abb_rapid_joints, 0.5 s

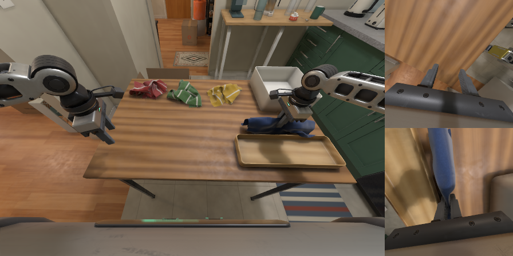R joints 73 65 -87 94 82 -78 -60, 441 -360 916, -1 0 -100, 100 -1 -1, 9. L joints 90 71 -98 126 85 -84 -15, 345 271 983, 0 0 -100, -95 -32 0, 50. Torso joints 475. Base. Head 0 54. Camera 113 0 1338, 58 0 -81, 0 -100 0
T_ROB_R: MoveAbsJ [73.0,64.8,-87.1,93.9,82.0,-78.4,-59.6], vmax, fine, tool0;
T_ROB_R: g_MoveTo 8.5;
T_ROB_L: MoveAbsJ [90.0,70.5,-98.0,126.0,85.3,-83.6,-15.5], vmax, fine, tool0;
T_ROB_L: g_MoveTo 50.0;
Set_torso [474.9];
Set_base [0.0,0.0,0.0];
Set_head [0.0,54.3];

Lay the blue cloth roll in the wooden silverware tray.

T_ROB_R: MoveAbsJ [71.8,68.9,-87.1,100.2,82.2,-79.4,-57.5], vmax, fine, tool0;
T_ROB_R: g_MoveTo 8.0;
